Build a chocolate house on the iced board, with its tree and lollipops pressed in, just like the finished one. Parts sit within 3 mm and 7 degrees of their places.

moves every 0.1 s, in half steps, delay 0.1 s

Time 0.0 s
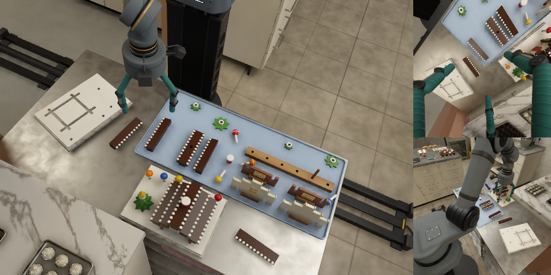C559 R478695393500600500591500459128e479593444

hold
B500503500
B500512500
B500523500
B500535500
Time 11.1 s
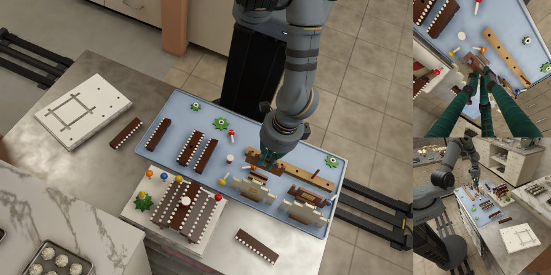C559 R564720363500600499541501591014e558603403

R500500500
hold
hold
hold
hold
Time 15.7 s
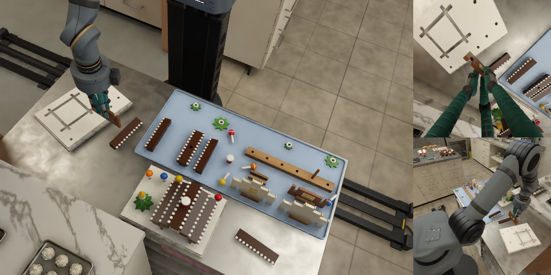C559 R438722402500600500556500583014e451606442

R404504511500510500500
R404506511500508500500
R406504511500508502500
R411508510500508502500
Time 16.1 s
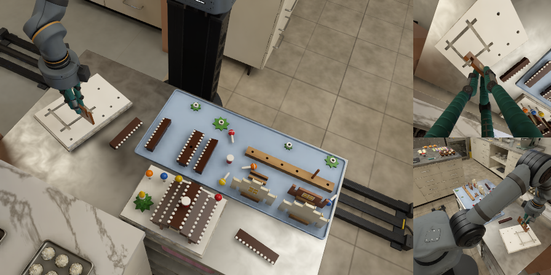C559 R415723405501600500562499578014e436612445

R417516507500508502500
R440534503500506502500
R465546500
R486542497
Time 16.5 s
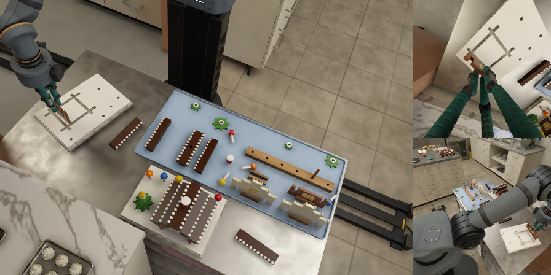C559 R401726407501600500566499575014e428619446

R496528499
R500512500
hold
hold
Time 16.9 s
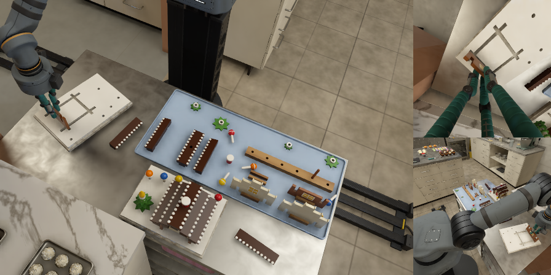C559 R399733406500600500566500575014e427624445

R500500500500500498500
hold
R500500500
hold
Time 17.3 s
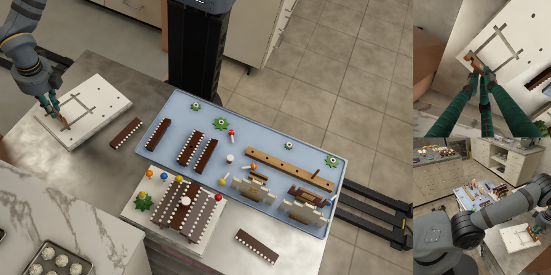C559 R399733406501600500566499575014e426625445

R502502502500502500500
R503504505
hold
hold
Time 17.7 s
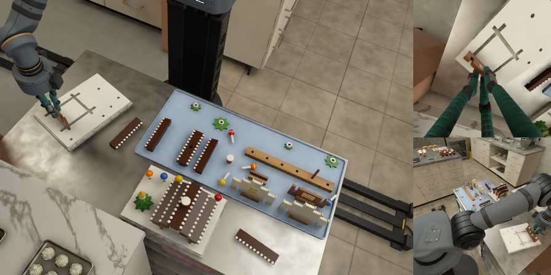C559 R399734407501600500567499574014e426624445

R500500500
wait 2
R500500500
R500502500
R500504500
R500506500
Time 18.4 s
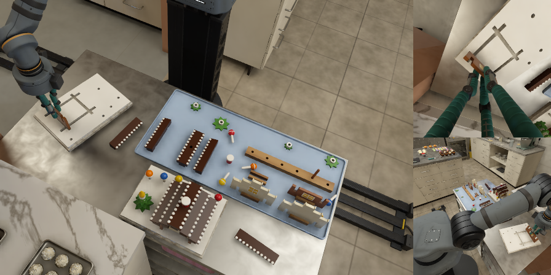C559 R399734407501600500567499574014e426625445

R500506500
R500506500
hold
R500500500498500500504
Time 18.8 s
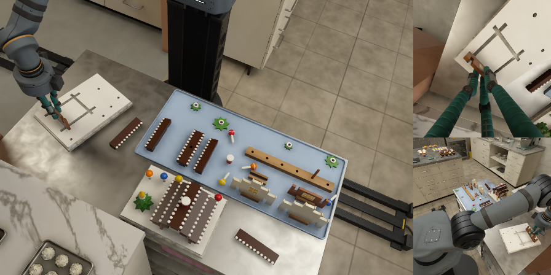C559 R399735407501600500567499574014e426626444

hold
R500500502
hold
hold
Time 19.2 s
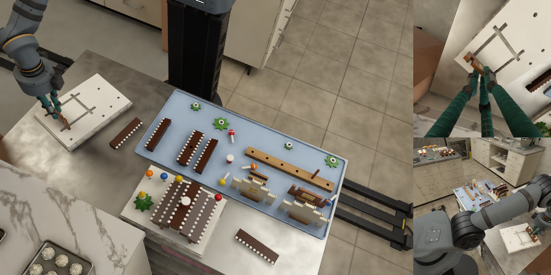C559 R399736407501600499567500574014e426625445

hold
R500502500502500500500
R500506500
R502508500
R502508500
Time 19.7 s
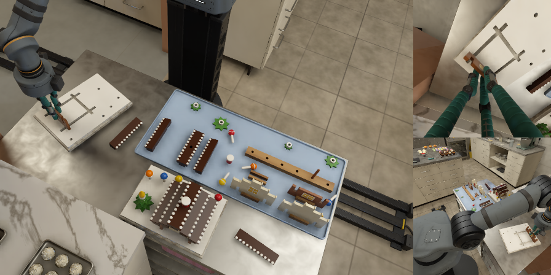C559 R399736407501600500567499575014e426626444

hold
hold
R502506500
R502508502
R502510500
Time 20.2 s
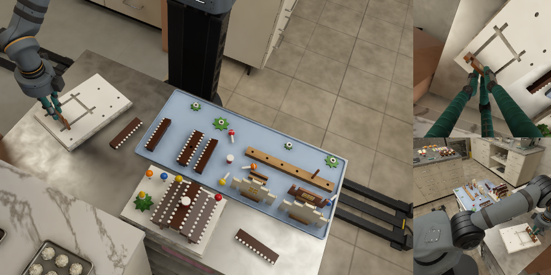C559 R399737407500600500567500575014e426626444

hold
R500512500
hold
hold
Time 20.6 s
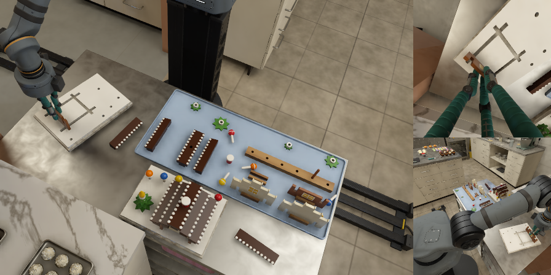C559 R399737407500600500567500575014e426627444

R502508500
R502504500
R502500500
R502498502
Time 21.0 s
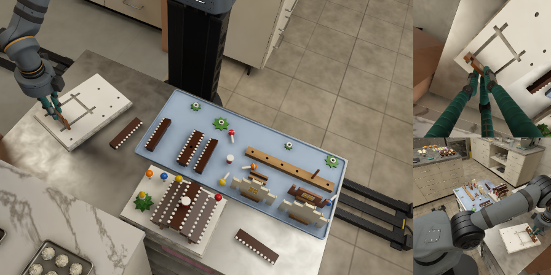C559 R399737407500600500567500575014e426626444

hold
hold
R502498502502500498516
hold
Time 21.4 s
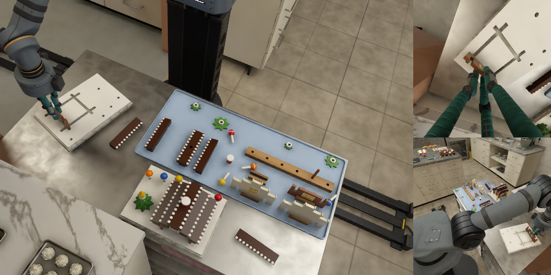C559 R399736407501600500566500575015e426626445

hold
hold
hold
hold
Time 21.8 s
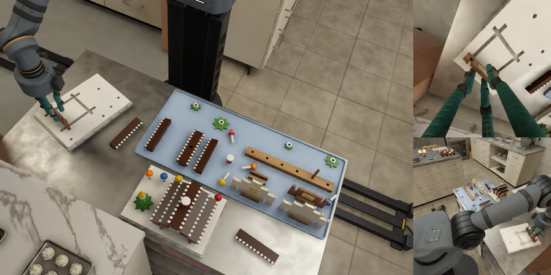C559 R399736407501600501566499575030e426626444

hold
hold
R498490500
R500476500
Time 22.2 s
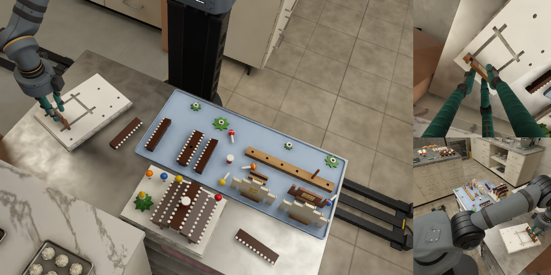C559 R399735407501600500566499575030e426626445

R502454498
R507440497
R527444497500498500500
R552460493500494500500
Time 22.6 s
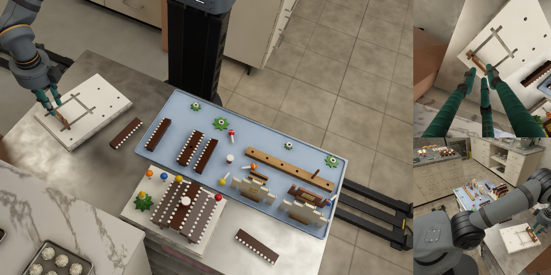C559 R401725407501600500566499575030e429617447

R575478487500492500500
R591494482502492500500
R595502481502492500500
R595500483500492500500
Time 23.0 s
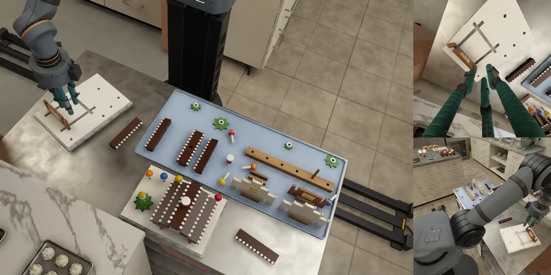C559 R420722403500600500561500579030e440610444

R594500485500492500500
R594502485500492500500
R594504485500492498500
R596504487500492498500
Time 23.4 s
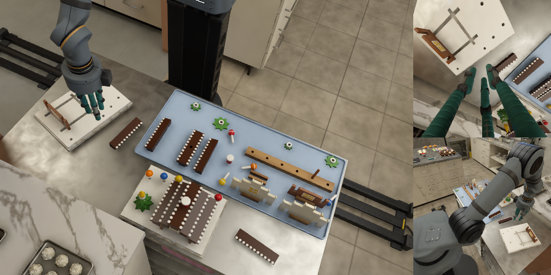C559 R440722400500600500557500582030e453607440

R598504487500492500500
R600504488500492500500
R600502488500490500500
R598500487500490500500
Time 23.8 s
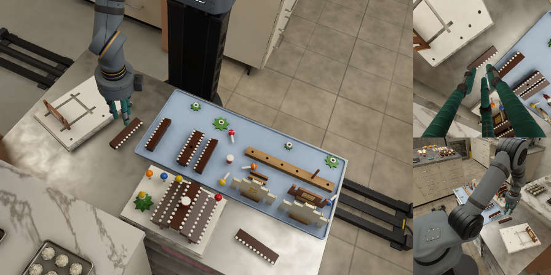C559 R459723398500600500552500585030e463605437

R598500485500492500500
R598502485500492498500
R599504483500492498500
R597504483500492500500
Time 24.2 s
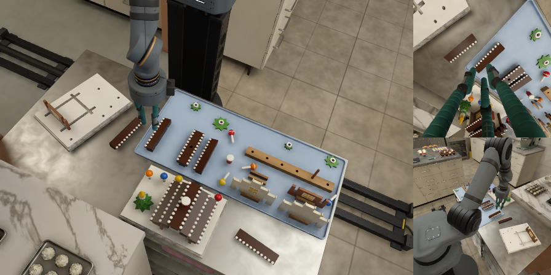C559 R480723395500600500546500589030e477605434

R588502484500492500500
R575502487498492500500
R552502491
R531502496500498498500
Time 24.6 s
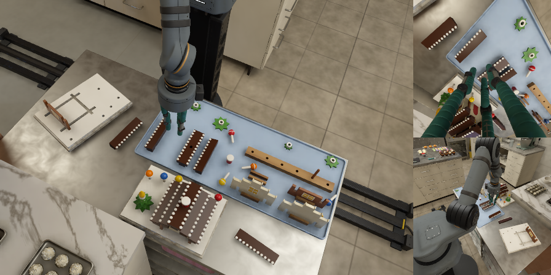C559 R499724391499600499541501591030e492607431

R515502497
hold
hold
hold
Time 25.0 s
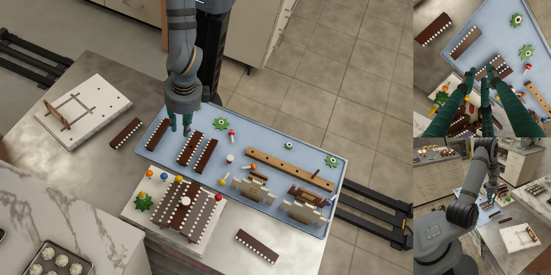C559 R501724391500600500541500591030e493607431

B500502500
B500509500
B500518500
B500528500
B500537500
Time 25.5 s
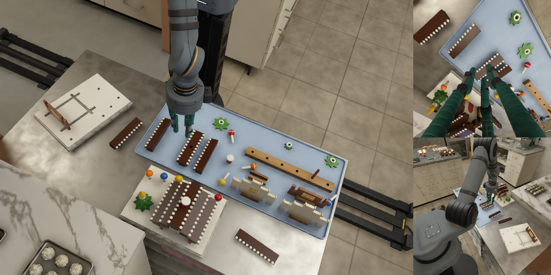C559 R505724389500600500541500591030e499607428

B500545500
B501551500
B501557500
B500562500
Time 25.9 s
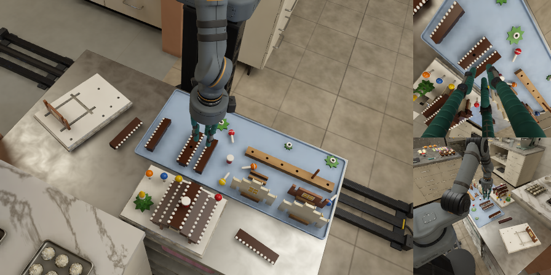C559 R521724382500600500541500591030e513607422

B500566500
B501568500
R500500500 B501569500
B500569500
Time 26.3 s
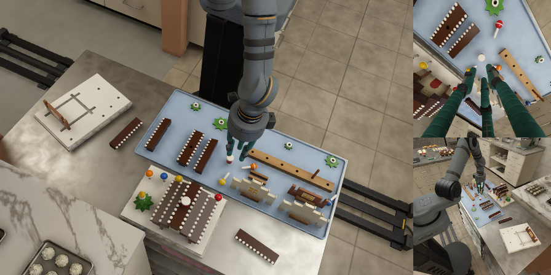C559 R547724370500600500541500591030e539607410

B500568500
B501565500
B501560500
B500554500
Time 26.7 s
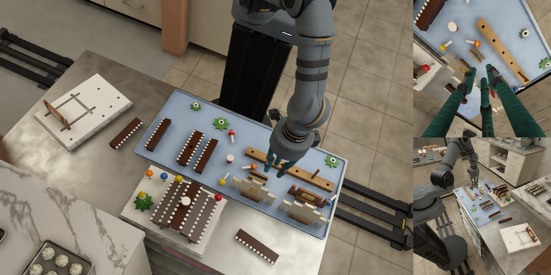C559 R577724356500600500541500591030e571607395

B500548500
B500541500
B500533500
B501524500
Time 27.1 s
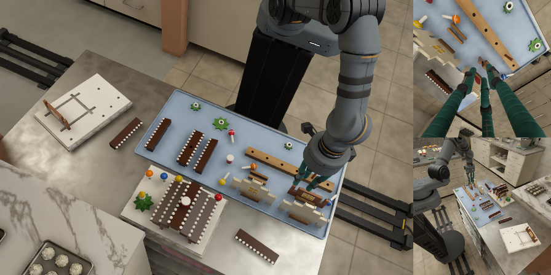C559 R593724349500600500541500591030e585607389

B501514500
hold
hold
hold
